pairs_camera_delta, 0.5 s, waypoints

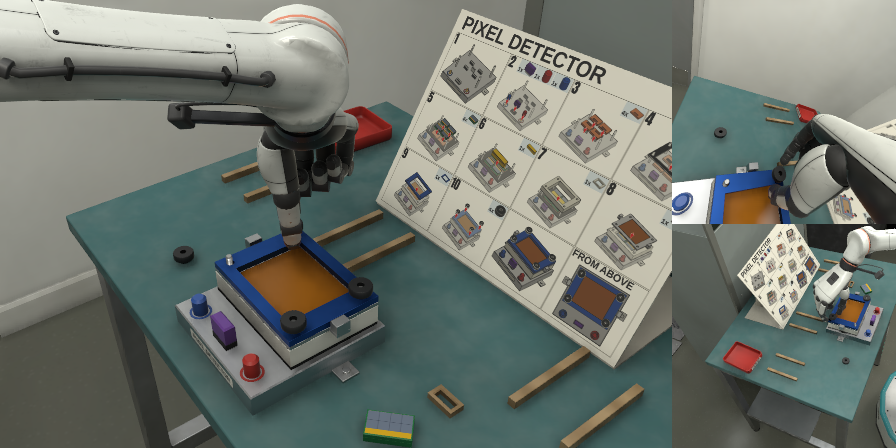R -54 -7 881, 1 81 58, -2 -58 81, 21, tips 21 37 177, 21 97 178, 9 61 104, -14 58 92, -30 56 82. Base. Camera 611, -2 -81 -59

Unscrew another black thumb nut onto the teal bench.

position x=-1 y=+0 z=-2 rotation rx=+0.8 ry=+25.8 rz=+18.1 grip=-1 thumb thumb_x=+0 thumb_y=+0 thumb_z=+0 index index_x=+0 index_y=-1 index_z=+0 middle middle_x=+0 middle_y=+0 middle_z=+0 ring ring_x=+0 ring_y=-1 ring_z=+2 little little_x=+0 little_y=+0 little_z=+1 | base forward=+0 left=+0 turn_left=+0.0
